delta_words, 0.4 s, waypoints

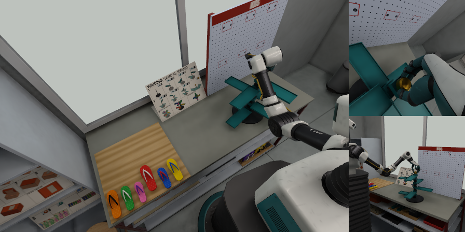R 416 687 770, 0 100 -1, 43 0 90, 25, tips 16 26 124, 25 65 125, 6 67 125, -10 43 56, -22 42 51. Base. Camera 1025, -10 79 60, 99 12 0

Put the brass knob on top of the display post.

R down 1 near 2 cw 49 close 14t501516496i498492498m500490497r500500500l501499500 B500500500
